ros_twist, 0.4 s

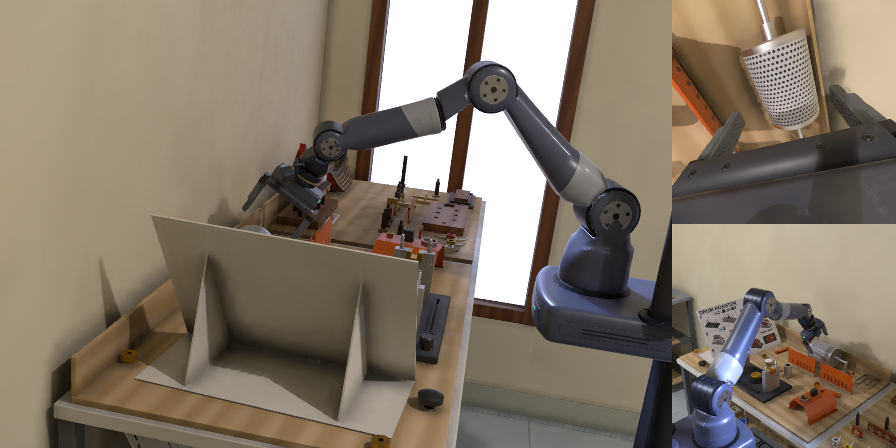R 752 134 147, 51 0 -86, 86 0 51, 110. Base. Camera 321 1685 634, 18 -94 -28, -97 -21 9

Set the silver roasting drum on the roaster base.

twist: {linear: {x: 0.048, y: 0.003, z: -0.070}, angular: {x: 0.00, y: 0.00, z: 0.00}}
gripper: {position: 0.110}
cmd_vel: {linear: {x: 0.000, y: 0.000}, angular: {z: 0.000}}
